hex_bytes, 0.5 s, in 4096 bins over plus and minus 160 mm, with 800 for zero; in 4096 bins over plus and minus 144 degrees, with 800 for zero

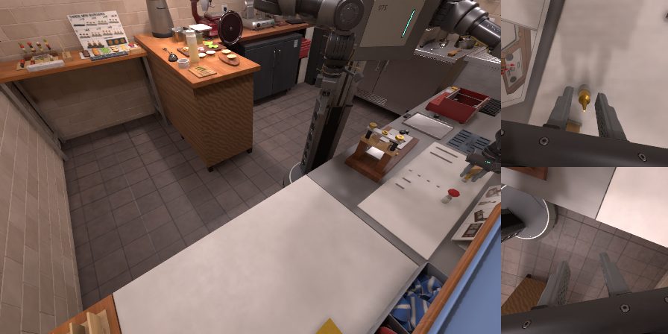R 273 398 712, 0 100 0, -35 0 -94, 42. L 970 681 622, 0 100 0, -72 0 69, 31. Base. Camera 1580, 0 71 70, 100 0 0

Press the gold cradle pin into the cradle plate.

8008008008008008009F48047FF8087FC805802FC2800800800
